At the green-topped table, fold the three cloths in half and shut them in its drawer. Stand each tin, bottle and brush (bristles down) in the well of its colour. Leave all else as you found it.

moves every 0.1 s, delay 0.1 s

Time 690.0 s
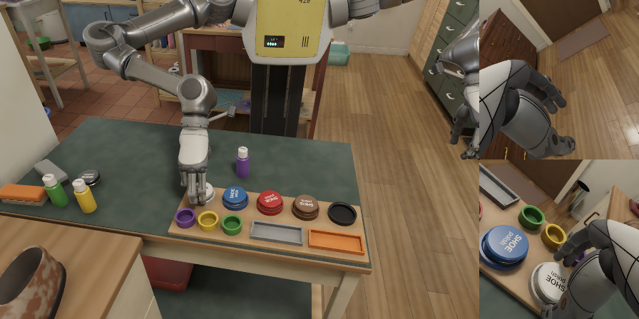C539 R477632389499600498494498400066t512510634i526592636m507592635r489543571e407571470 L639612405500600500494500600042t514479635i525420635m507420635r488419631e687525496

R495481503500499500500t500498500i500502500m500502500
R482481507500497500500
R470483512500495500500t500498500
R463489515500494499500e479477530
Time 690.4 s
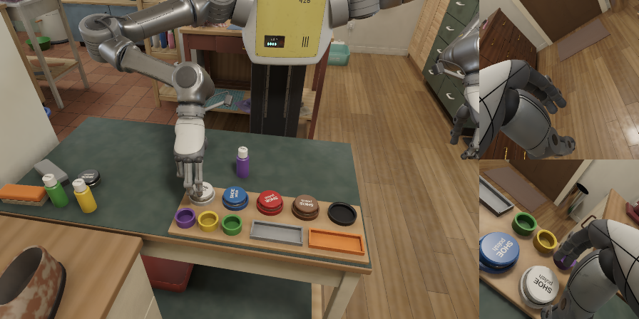C539 R474625390499600497496497400069t512509634i526594636m507594635r489543571e404566472 L639612404500600500494500600042t514479635i525420635m507420635r488419631e687525496

R463494515500494499500
R462497516500494500500
R461498517500494500500
R460498516500494500500
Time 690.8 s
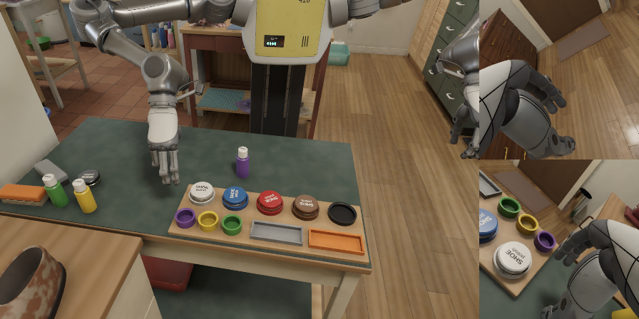C539 R458622396500600497505497400070t512508634i526594636m507594635r489543571e396557487 L638612405500600500494500600042t514479634i525420635m507420635r488419631e687525495

R460498514500494500500
R459498512500494500500
R459499510500494500500
R457500508500495500500
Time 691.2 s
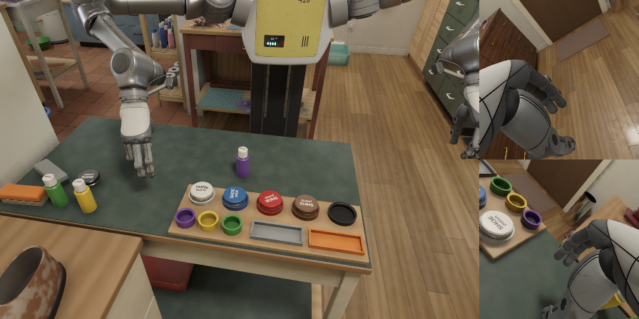C539 R441621401500600497514497401070t512508634i526594636m507594635r489543571e390549501 L638612405500600500494500600042t514479635i525420635m507420635r488419631e687525495

R457501508500495500500
R456502508500495500500
R457502507500495500500
R460502507500496500500
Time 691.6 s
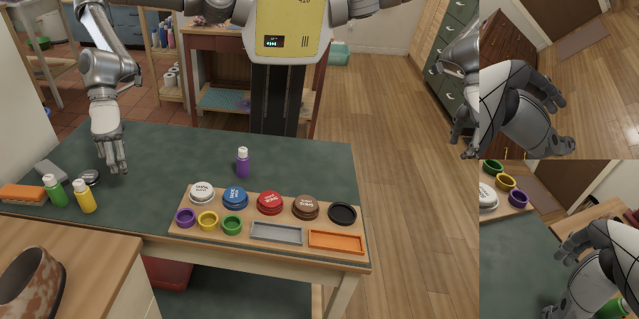C539 R423622404500600497522497402070t512508634i526594636m507594635r489543571e389542509 L638612405500600500494500600042t514479634i525420635m507420635r488419631e687525495

R464503506500497500500
R467505502500498500500
R470508497501498500500
R476513494
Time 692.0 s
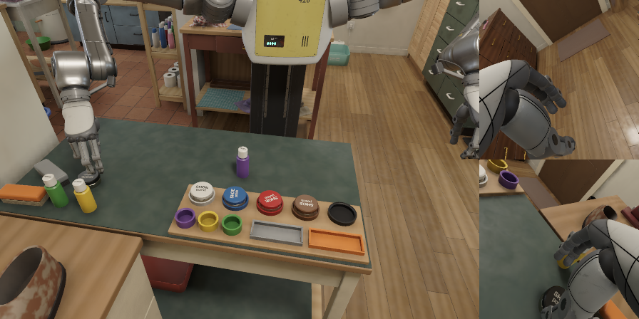C539 R407624406501600497527496404070t512508634i526594636m507594635r489543571e389539512 L638612405500600500494500600042t514479635i525420635m507420635r488419631e687525495

R484516494500499501500
R492517497e501509489
R497516500e501507491
R500514501
